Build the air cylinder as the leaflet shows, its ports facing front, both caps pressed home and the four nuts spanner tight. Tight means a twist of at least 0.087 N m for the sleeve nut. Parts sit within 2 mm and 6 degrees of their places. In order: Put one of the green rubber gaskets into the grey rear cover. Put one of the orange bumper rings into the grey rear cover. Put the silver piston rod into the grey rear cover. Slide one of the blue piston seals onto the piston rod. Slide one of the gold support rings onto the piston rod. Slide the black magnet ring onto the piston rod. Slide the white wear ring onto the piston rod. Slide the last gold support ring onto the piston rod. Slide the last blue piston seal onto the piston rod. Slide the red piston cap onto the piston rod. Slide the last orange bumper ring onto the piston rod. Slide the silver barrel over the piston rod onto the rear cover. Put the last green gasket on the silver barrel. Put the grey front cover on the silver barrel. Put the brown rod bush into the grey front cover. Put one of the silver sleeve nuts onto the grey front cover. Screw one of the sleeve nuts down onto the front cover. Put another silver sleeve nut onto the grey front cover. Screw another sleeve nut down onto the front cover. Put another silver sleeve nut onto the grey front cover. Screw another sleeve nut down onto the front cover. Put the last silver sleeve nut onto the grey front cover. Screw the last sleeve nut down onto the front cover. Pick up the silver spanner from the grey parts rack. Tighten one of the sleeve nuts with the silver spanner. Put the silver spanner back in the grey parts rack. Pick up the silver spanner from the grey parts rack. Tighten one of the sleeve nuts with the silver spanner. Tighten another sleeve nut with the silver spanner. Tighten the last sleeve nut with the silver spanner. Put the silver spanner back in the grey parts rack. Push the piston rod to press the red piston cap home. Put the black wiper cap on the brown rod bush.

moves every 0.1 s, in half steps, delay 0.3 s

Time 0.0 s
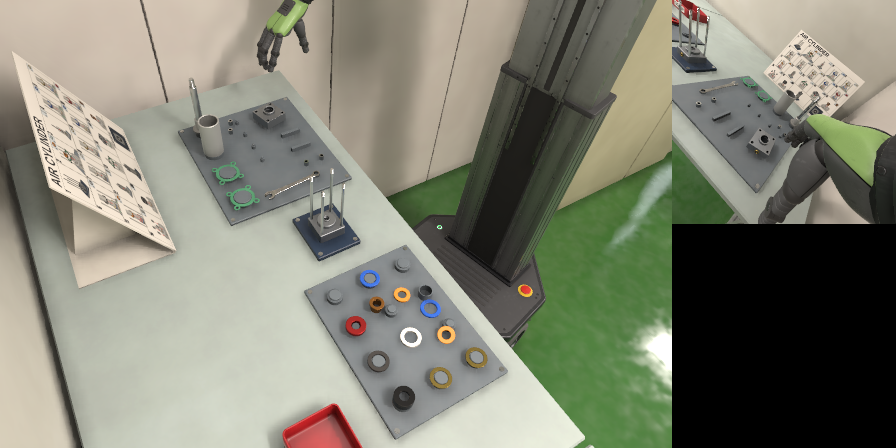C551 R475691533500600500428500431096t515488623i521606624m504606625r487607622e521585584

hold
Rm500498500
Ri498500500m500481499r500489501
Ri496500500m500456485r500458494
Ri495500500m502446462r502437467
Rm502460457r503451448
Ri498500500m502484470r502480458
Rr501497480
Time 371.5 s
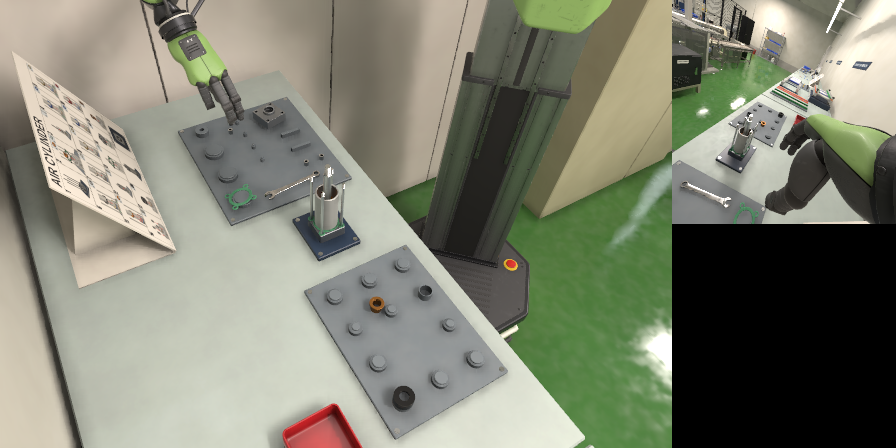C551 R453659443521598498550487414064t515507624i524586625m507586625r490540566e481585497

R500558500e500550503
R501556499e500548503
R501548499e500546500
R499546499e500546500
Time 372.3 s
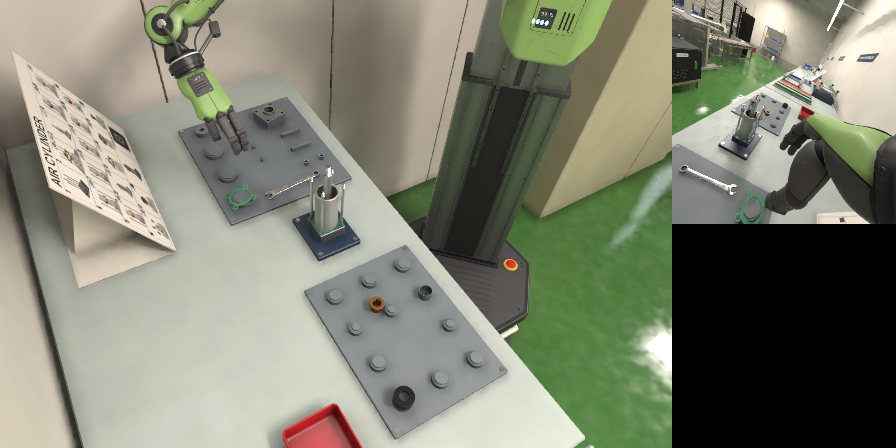C551 R453679443521598498549488414064t515507624i524586625m507586625r490540566e481604497

R500548500e500546500
R500548500e500546500
R499548499e500546500
R499548499e500546500
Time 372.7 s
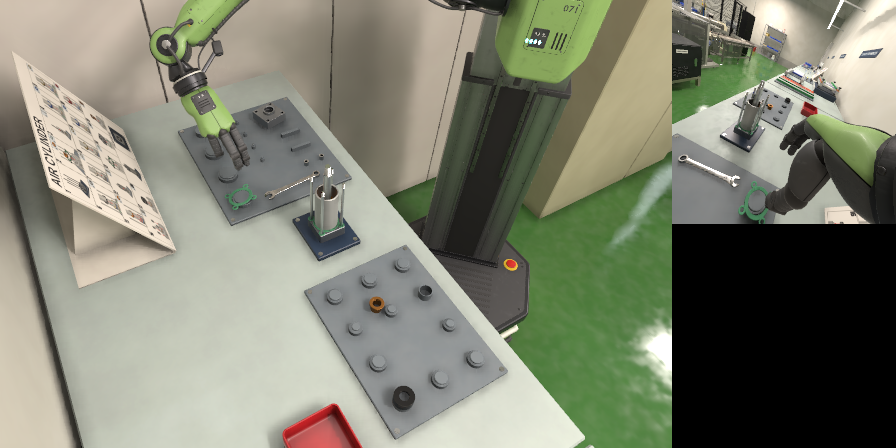C551 R453689443521598498550488414064t515507624i524586625m507586625r490540566e481614497

R499546499e500546500
R500546497e500546500
R500546497e500546500
R500540500e500544500
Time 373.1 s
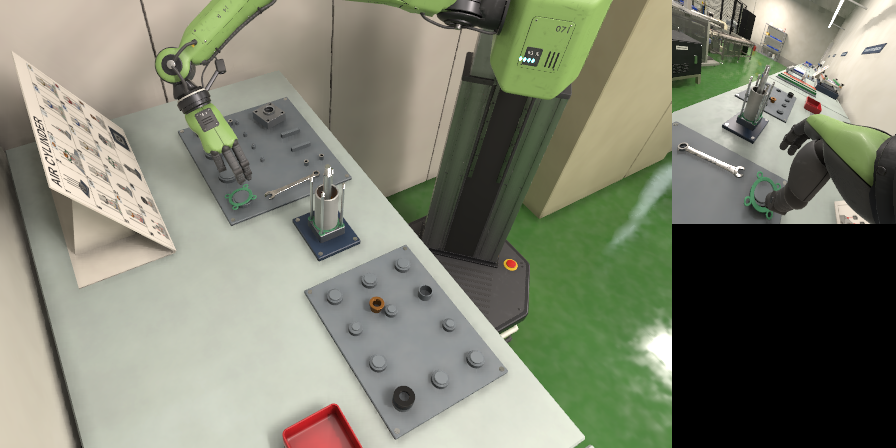C551 R453699443521598498549488414064t515507624i524586625m507586625r490540566e481624497

R500530500e500540500
R500518500e500526500
R500508500e500510500
hold
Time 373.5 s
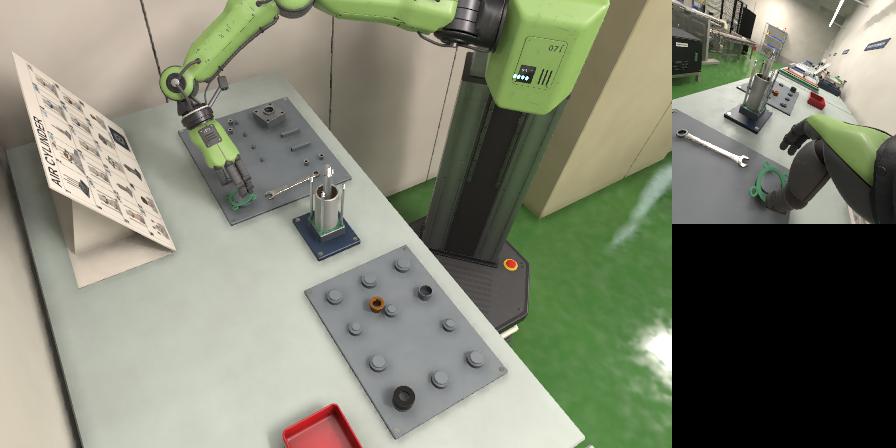C551 R453708443521598498550487414064t515507624i524586625m507586625r490540566e481633497

hold
R500506500
R500520500e500518500
R500534500e500536500
